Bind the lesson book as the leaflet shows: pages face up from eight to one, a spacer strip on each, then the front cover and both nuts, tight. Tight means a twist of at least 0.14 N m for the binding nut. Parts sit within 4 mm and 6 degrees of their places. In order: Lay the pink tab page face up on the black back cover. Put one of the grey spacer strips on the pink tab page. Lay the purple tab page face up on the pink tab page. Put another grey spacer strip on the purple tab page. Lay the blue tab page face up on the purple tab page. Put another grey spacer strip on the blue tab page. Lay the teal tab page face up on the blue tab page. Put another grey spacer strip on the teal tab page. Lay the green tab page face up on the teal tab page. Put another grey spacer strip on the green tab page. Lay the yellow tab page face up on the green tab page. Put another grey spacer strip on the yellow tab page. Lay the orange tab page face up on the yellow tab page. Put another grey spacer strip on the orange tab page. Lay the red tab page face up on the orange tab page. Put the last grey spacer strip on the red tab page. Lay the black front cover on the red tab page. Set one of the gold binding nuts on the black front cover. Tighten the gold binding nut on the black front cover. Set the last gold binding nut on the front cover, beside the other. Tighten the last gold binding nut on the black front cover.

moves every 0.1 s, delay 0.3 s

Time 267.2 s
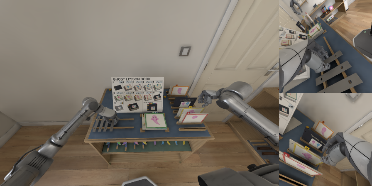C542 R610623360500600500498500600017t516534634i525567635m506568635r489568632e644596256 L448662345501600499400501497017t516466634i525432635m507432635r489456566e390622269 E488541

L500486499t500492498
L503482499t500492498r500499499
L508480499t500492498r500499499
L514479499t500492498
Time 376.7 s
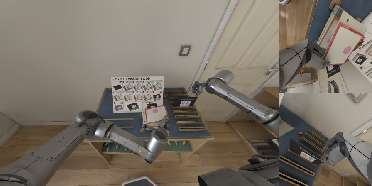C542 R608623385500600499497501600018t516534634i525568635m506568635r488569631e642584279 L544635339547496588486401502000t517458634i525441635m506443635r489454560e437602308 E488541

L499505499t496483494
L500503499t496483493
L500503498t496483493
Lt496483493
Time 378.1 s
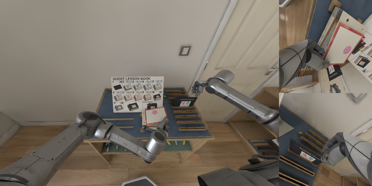C542 R608623385500600499497501600018t516534634i525568635m506568635r488569631e642584279 L544640339549497587489401502000t517458634i525441635m506443635r489454560e436603307 E488541

L499503499t495484494
L499502498500500499500t495483494
L499501499t495483494
L499501499t494483494
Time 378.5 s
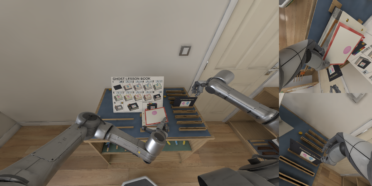C542 R608623385500600499497501600018t516534634i525568635m506568635r488569631e642584279 L543641339549497587489401502000t517458634i525441635m506443635r489454560e436603307 E488541

L499500499501500499500t494484494
L499500498t494484494
L499500498501500498500t494484494
Lt494484494
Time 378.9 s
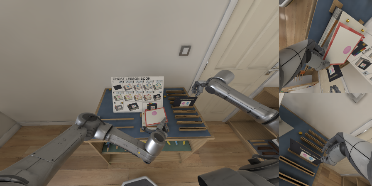C542 R608623385500600499497501600018t516534634i525568635m506568635r488569631e642584279 L543642339549496587488401502000t517458634i525441635m506443635r489454560e436604306 E488541

L499500499t494484494
L499500499500500499500t494484494
Lt494484494
Lt494484494
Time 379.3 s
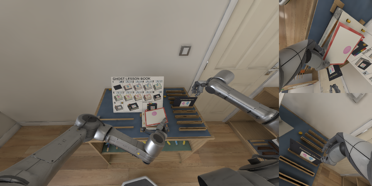C542 R608623385500600499497501600018t516534634i525568635m506568635r488569631e642584279 L543642339549494587486401501000t517458634i525441635m506443635r489454560e435605305 E488541

L499499499t494484494
Lt494484494
Lt494484494
Lt497492497i499505498m500503498
Lt500500501i500501500m500501500
Lt500501500i500499500m500499500
hold
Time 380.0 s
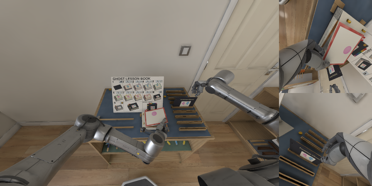C542 R608623385500600499497501600018t516534634i525568635m506568635r488569631e642584279 L543643339549494587485401501000t517458634i525441635m506443635r489454560e435606305 E488541

Lt500500499i500499499m500499499
Lt500501500i500499500m500499500
Lt500503500i500497500m500497500
hold
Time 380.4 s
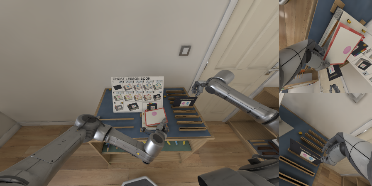C542 R608623385500600499497501600018t516534634i525568635m506568635r488569631e642584279 L543643339549494587485401501003t517460634i525439636m507442635r489454560e435606305 E488541

Lt500501500
hold
Lt500499500
hold
hold
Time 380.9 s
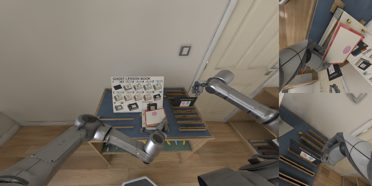C542 R608623385500600499497501600018t516534634i525568635m506568635r488569631e642584279 L543643339549494587485401501009t516463634i525436635m507438635r489454560e435606305 E488541

L503499499
L507499498
L512499497
L516499495
L519498491
L519497487
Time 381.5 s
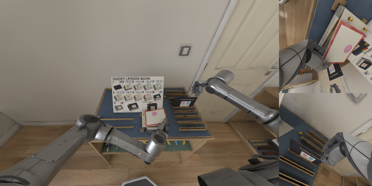C542 R608623385500600499497501600018t516534634i525568635m506568635r488569631e643584279 L545643339549494587485401501009t517462634i525436635m507438635r489454560e437606305 E488541

L516497486e517507492
Re497504501 L511498489
L505499493e506507493
Lm500498500r500501503
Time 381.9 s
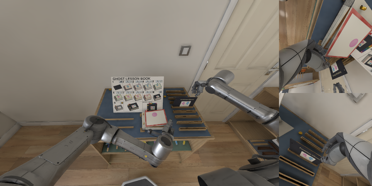C542 R608623385500600499497501600018t516534634i525568635m506568635r488569631e642584279 L553642335549494587485401501009t517462634i525436635m507438635r489454560e444607304 E488541

Lt500501500r500501506
Lr500501506
L499498499t500502500i500499500m500498500r500501506
L498493498r500502505
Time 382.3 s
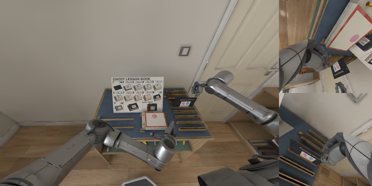C542 R608623385500600499497501600018t516534634i525568635m506568635r488569631e642586279 L555643333549494587485401501009t517462634i525436635m507437635r489454562e447611301 E488541

L496486498t500502500i500498500m500498500
L493478497
L490472497499499500500t500502500i500498500m500498500r500500501
L482474497496496500500
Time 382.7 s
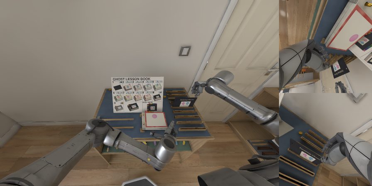C542 R608623385500600499497501600018t516534634i525568635m506568635r488569631e642586279 L555641333549494587485401501013t516464634i525435635m507435635r489456570e447610302 E488541

L475480498492492500500t500502500m500498500
L471488500489489500500t500502500i500499500
L470494501487487500500i500498500m500498500
L470497501487487501500t500502500
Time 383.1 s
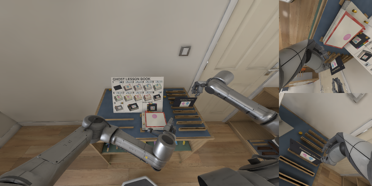C542 R608623385500600499497501600018t516534634i525568635m506568635r488569631e642586279 L549632332546498589485401505017t516466634i525433635m507433635r489457571e443607304 E488541

L470497502487487500500i500498500m500498500
L470497502487487500500t500502500i500498500
L469497502487486499500m500498500
L469498503488486499500t500502500i500498500
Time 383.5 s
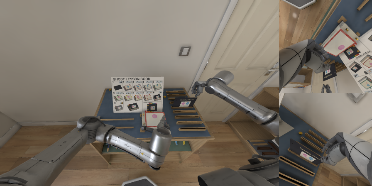C542 R608623385500600499497501600018t516534634i525568635m506568635r488569631e642586279 L536630333531514594484403520021t516468634i525431635m507431635r489457571e438607304 E488541

L469498503488487499500m500498500
L469498503488487498500t500502500i500498500e484495502
L469498503487486498500m500498500e481482510
L469498504488486498500m500499500e477473514
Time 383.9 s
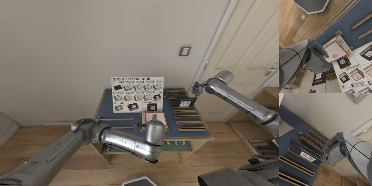C542 R608623385500600499497501600018t516534634i525568635m506568635r488569631e642586279 L523630334514531594478408534025t515470634i525429635m507429635r489457571e433609302 E488541

L469498504488487497500t500501500e477479509
L469498503488487497500
L468499504488487497500
L468499504488487496500
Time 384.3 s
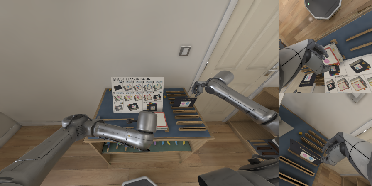C542 R609624385500600499497501600018t516534634i525568635m506568635r488569631e642586278 L510631336499547589468416544028t515471634i526427635m507427635r489457571e425604305 E488541

L468500504488486496500
L468500504489486496500
L468500505489486496500
L468501504489487495500
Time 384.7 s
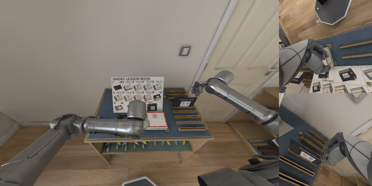C542 R609623385500600499497501600018t516534634i525568635m506568635r488569631e642586279 L497631337487561578455426551029t515472634i526427635m507427635r489457571e415602303 E488541

L467501504490487495500
L466501504490486495500e479505485
L466500504490486494500
L467501504490487494500
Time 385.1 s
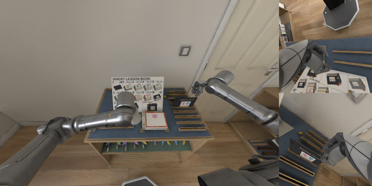C542 R609623385500600499497501600018t516534634i525568635m506568635r488569631e642586278 L484632338478574564441438551029t515472634i526427635m507427635r489457571e406603299 E488541

L466502504491487494500
L465503505491487494500
L465503504491486493500
L465503504491486492500
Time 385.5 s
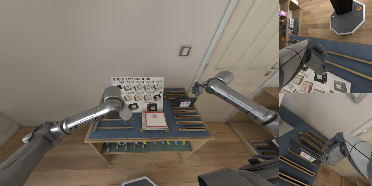C542 R609624385500600499497501600018t516534634i525568635m506568635r488569631e642586278 L470633339474584548427451547029t515472634i526427635m507427635r489457571e396605293 E488541

L464503504492486492500
L462503505492487492500e482502482
L462503505492487492500
L462504504492487492500
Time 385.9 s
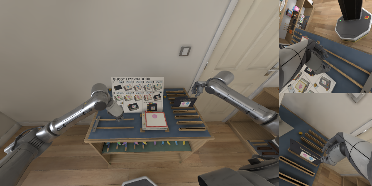C542 R609624385500600499497501600018t516534634i525568635m506568635r488569631e642586278 L456635341476592531414465537029t515472634i526427635m507427635r489457571e387606285 E488541

L462504504493487492500
L461505504493487492500
L462505504493488491500
L464505504494488491500
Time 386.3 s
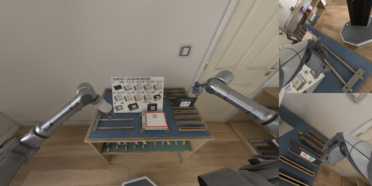C542 R609623385500600499497501600018t516534634i525568635m506568635r488569631e642586278 L441637342483597516405479523029t515472634i526427635m507427635r489457571e379606277 E488541

L466506503495489492500
L470509502496491493500
L475513502497492494500
L483518501498494496500
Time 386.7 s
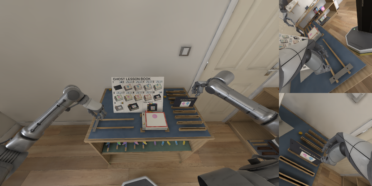C542 R609623385500600499497501600018t516534634i525568635m506568635r488569631e643586278 L427639343493600505400493507029t515472634i526427635m507427635r489457571e373605269 E488541

L491521500
L497520499499499500500
L499517499
L500512499
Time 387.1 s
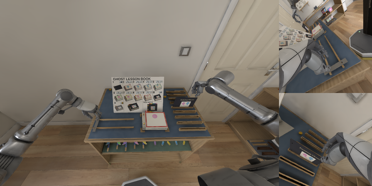C542 R609623385500600499497501600018t516534634i525568635m506568635r488569631e643586278 L418646344501600500400501497029t515472634i526427635m507427635r489457571e371607265 E488541

L500509499
hold
L499501499
hold
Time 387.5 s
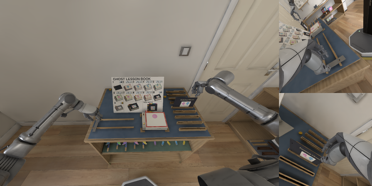C542 R609623385500600499497501600018t516534634i525568635m506568635r488569631e643586278 L418652344501600499400501497029t515472634i526427635m507427635r489457571e373609264 E488541

hold
L500504499
L500509499
L500512498
L500511498500501500500
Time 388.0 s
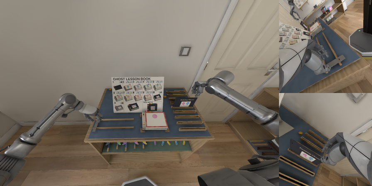C542 R609623385500600499497501600018t516534634i525568635m506568635r488569631e643586278 L418653344501600500400500497029t515472634i526427635m507427635r489457571e373610263 E488541

L500510498
L499509499
L499507499
L499505499
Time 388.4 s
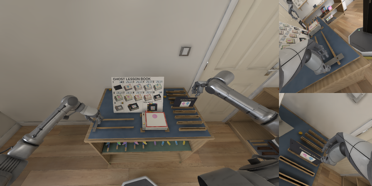C542 R609623385500600499497501600018t516534634i525568635m506568635r488569631e643586278 L418658344501600499400501498029t515472634i526427635m507427635r489457571e374611263 E488541

L500504499
L500503500
hold
hold
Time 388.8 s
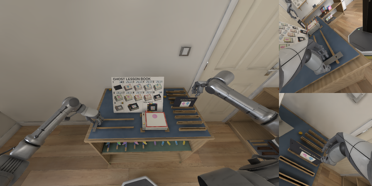C542 R609623385500600499497501600018t516534634i525568635m506568635r488569631e643586278 L418661344501600499400500498029t515472634i526427635m507427635r489457571e375612263 E488541

hold
Lt501497500i500503500m500503500
Lt501495500i500505500m500505500
Li500505500m500505500
Lt501496500i500505500m500505500
Lt501497500i500505500m500505500
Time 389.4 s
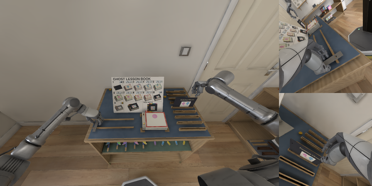C542 R609623385500600499497501600018t516534634i525568635m506568635r488569631e643586278 L418662344500600499400500498028t515471634i526428635m507427635r489457571e375613263 E488541

Lt500500499i500501500m500501500
Lt500495499i500501499m500501499r500500499
Lt501490498i499503499m500503498r500500497
Lt501490498i499504499
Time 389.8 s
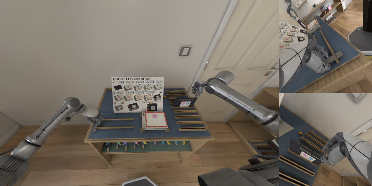C542 R609623385500600499497501600018t516534634i525568635m506568635r488569631e643586278 L418662344500600499400500498018t516468634i526433636m507433636r489457571e375613263 E488541

Lt501491498i499505499m500505498r500500497
Lt501491497i499506498r500500497
Lt501491497r500500497
Lt501491498r500500497
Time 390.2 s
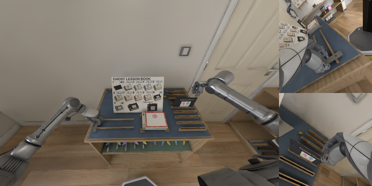C542 R609623385500600499497501600018t516534634i525568635m506568635r488569631e643586278 L418662344500600499400500498017t516466634i525433636m507433635r489457569e375613263 E488541

L499498498
L499494498t501491498i500504499r500499497
L499490499
L500486499
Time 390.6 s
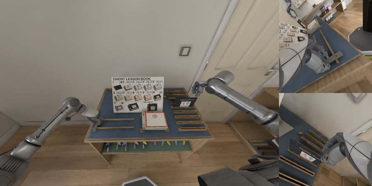C542 R609623385500600499497501600018t516534634i525568635m506568635r488569631e643586278 L418662344500600499400500498017t516467634i525434635m507433635r489457565e375613263 E488541

L503483499t501490498r500499498
L507480499
L513479499
L520479499t501491497r500498499e506501508
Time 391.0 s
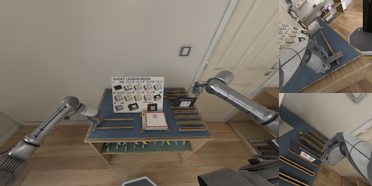C542 R609623385500600499497501600018t516534634i525568635m506568635r488569631e643586278 L418659344500600500400500498017t516467634i526434635m507433635r489456562e374611263 E488541

L527482499
L533486500
L537491501
L538495500
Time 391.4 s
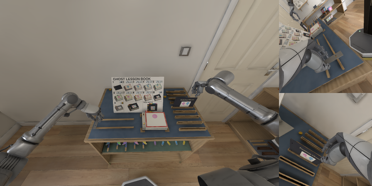C542 R609623385500600499497501600018t516534634i525568635m506568635r488569631e643586278 L423650344500600500400500498017t516467634i526434635m507433635r489454560e374610265 E488541

L538498500501499499500
L539499500
L539499501
L539499502
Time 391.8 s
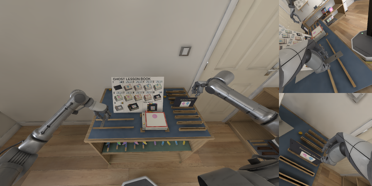C542 R609623385500600499497501600018t516534634i525568635m506568635r488569631e643586278 L438646345500600499400500498017t516467634i526434635m507433635r489453560e379612270 E488541

L538499502
L538498502
L538499501
L539499501
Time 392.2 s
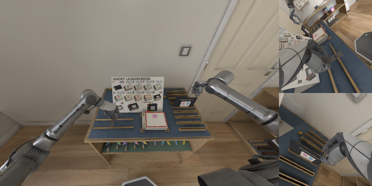C542 R609623385500600499497501600018t516534634i525568635m506568635r488569631e642586278 L454646346501600500400501497017t516467634i526434635m507433635r489453560e387615275 E488541

L538499501
L537499501
L535499501500499500500e527505511
L533499501
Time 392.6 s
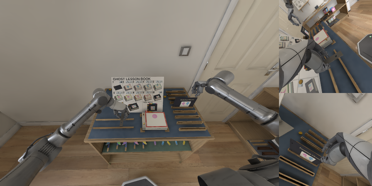C542 R609623385500600499497501600018t516534634i525568635m506568635r488569631e642586278 L470646347501600500400501497017t516467634i526434635m507433635r489453560e396617281 E488541

L531499500
L529499500
L527499500
L524499500
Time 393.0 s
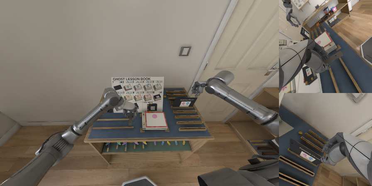C542 R609623385500600499497501600018t516534634i525568635m506568635r488569631e642586278 L483646348500600499400500496017t516467634i526434635m507433635r489453560e406619286 E488541

L521499499
L520500499
L517501499
L515502499e509497506
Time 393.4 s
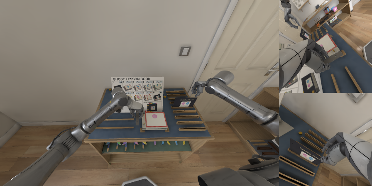C542 R609623385500600499497501600018t516534634i525568635m506568635r488569631e642586278 L496647349500600499400500496017t516467634i526434635m507433635r489453560e414619290 E488541

L512503499e504495506
L509504499e501494506
L506504499
L504503499
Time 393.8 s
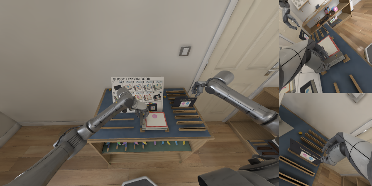C542 R609623385500600499497501600018t516534634i525568635m506568635r488569631e642586278 L504647349500600499400500496017t516467634i526434635m507433635r489453560e419618292 E488541

L503501499
hold
hold
hold
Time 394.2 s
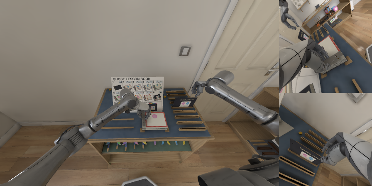C542 R609623385500600499497501600018t516534634i525568635m506568635r488569631e642586278 L507649349500600500400500496017t516467634i526434635m507433635r489453560e420617294 E488541

L499500499
L499501499500499500500
L500502499
L500503499
L499503499
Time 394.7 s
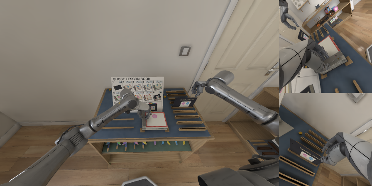C542 R609623385500600499497501600018t516534634i525568635m506568635r488569631e642586278 L508649349500600500400500496017t516467634i526434635m507433635r489453560e420617294 E488541

L498503499
L498502499
L499501499
hold
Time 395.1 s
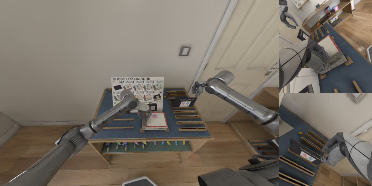C542 R609623385500600499497501600018t516534634i525568635m506568635r488569631e642586278 L508651349500600500400500495017t516467634i526434635m507433635r489453560e420618293 E488541

hold
hold
hold
L499500499
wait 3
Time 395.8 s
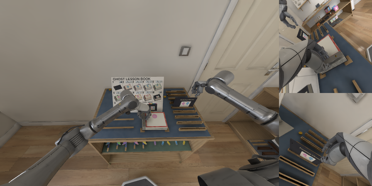C542 R609623385500600499497501600018t516534634i525568635m506568635r488569631e642586278 L508652349500600500400500495017t516467634i526434635m507433635r489453560e420618293 E488541

Lt501495499i499503499m500502499
Lt500501500i500501500m500501500
Li500499500m500499500
hold
Lt500500499i500498500m500499500
Lt500501500i500498500m500498500
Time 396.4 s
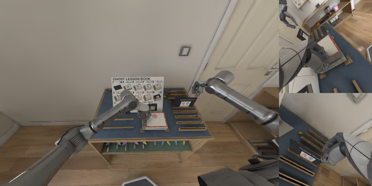C542 R609623385500600499497501600018t516534634i525568635m506568635r488569631e642586278 L507652349500600500400500495018t516467634i526434635m507433635r489453560e420618293 E488541

Lt499505500i500494500m500495500
Li500493500m500495500r500502505
Lt500502500i500495500r500503507
Li500499500r500502508
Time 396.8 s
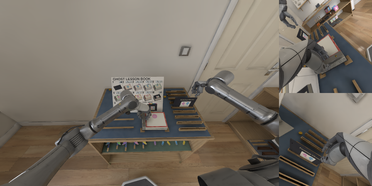C542 R609623385500600499497501600018t516534634i525568635m506568635r488569631e642586278 L507652349500600500400500495021t515469634i526432635m507431635r489453560e420618293 E488541

Lr500501506
Lr500501504
hold
Lr500500501
